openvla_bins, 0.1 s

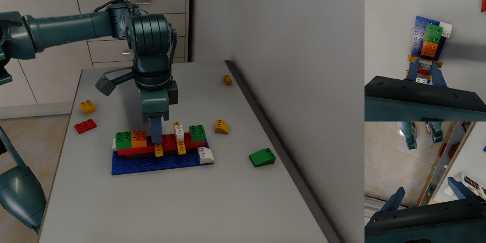R -394 62 190, -2 75 66, 73 -44 52, 110. L -56 19 551, -2 75 66, -15 -65 74, 30. Base. Camera 463, 2 -75 -66

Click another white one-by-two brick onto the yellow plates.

128 128 128 128 128 128 255 128 129 128 128 128 128 50 128 128 128
